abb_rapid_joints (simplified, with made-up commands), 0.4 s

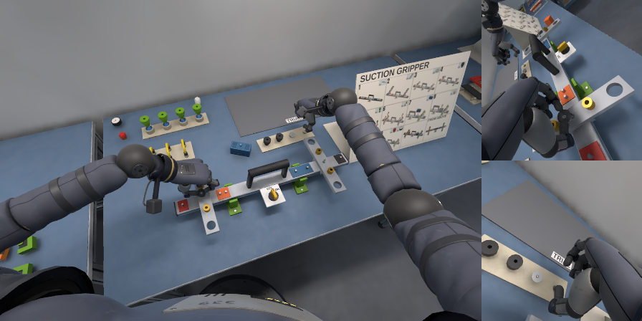R joints 44 15 -34 60 36 -55 -5, 694 -151 80, 2 1 -100, 91 40 2, 21, tips 16 22 106, 17 72 107, 6 43 75, -10 40 67, -21 39 60. L joints 18 54 -45 120 62 -53 -21, 387 145 95, 2 -3 -100, -39 92 -4, 9, tips 18 -28 106, 18 -61 108, 6 -44 67, -10 -41 60, -21 -40 54. Torso joints 811. Base. Head 6 57. Camera 120 7 689, 54 6 -84, 10 -99 0
T_ROB_R: MoveAbsJ [43.8,15.4,-33.8,60.1,36.5,-55.2,-5.4], v10, fine, tool0;
T_ROB_R: g_MoveTo 20.8;
T_ROB_R: Set_thumb [16.4,22.1,106.4];
T_ROB_R: Set_index [17.0,72.4,107.1];
T_ROB_R: Set_middle [6.1,43.5,74.7];
T_ROB_R: Set_ring [-9.6,40.2,66.5];
T_ROB_R: Set_little [-21.2,39.5,59.8];
T_ROB_L: MoveAbsJ [17.6,53.6,-44.9,120.4,62.2,-53.1,-21.1], v10, fine, tool0;
T_ROB_L: g_MoveTo 9.2;
T_ROB_L: Set_thumb [17.7,-28.1,106.3];
T_ROB_L: Set_index [18.2,-61.0,108.1];
T_ROB_L: Set_middle [6.2,-43.5,66.6];
T_ROB_L: Set_ring [-10.2,-41.0,59.9];
T_ROB_L: Set_little [-21.3,-40.4,53.7];
Set_torso [811.0];
Set_base [0.0,0.0,0.0];
Set_head [5.9,56.9];

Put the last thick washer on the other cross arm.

T_ROB_R: MoveAbsJ [42.7,11.6,-34.9,52.8,35.0,-48.1,-7.1], v150, fine, tool0;
T_ROB_R: g_MoveTo 20.4;
T_ROB_R: Set_thumb [16.3,22.2,106.7];
T_ROB_R: Set_index [16.4,72.3,107.3];
T_ROB_R: Set_middle [6.1,44.2,74.3];
T_ROB_R: Set_ring [-9.7,39.6,66.4];
T_ROB_R: Set_little [-21.0,39.4,59.9];
T_ROB_L: g_MoveTo 5.8;
T_ROB_L: Set_thumb [17.2,-29.9,105.7];
T_ROB_L: Set_index [18.0,-57.7,107.1];
T_ROB_L: Set_middle [6.1,-43.5,67.1];
T_ROB_L: Set_ring [-10.0,-40.8,60.3];
T_ROB_L: Set_little [-20.8,-40.3,53.5];
Set_head [5.8,56.9];
